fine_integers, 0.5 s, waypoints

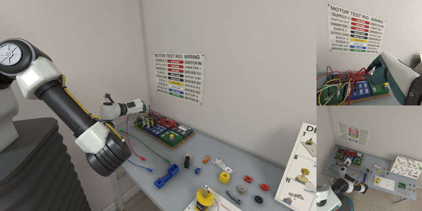R 336 -482 211, 60 -38 -70, 4 -86 50, 1, tips 15 35 124, 16 56 126, 7 45 63, -10 43 57, -22 42 51. Base. Camera -463 -476 580, 91 -11 -41, -15 -99 -7
33636,-48182,21112,25090,2782,8199,54,1549,3481,12417,1606,5565,12561,656,4505,6346,-979,4280,5679,-2195,4160,5143,0,0,0

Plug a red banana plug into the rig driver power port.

38080,-56546,14554,28039,1489,9951,22,1655,4384,12135,1726,4829,12355,655,4511,6307,-989,4267,5728,-2164,4163,5129,-7,14,0
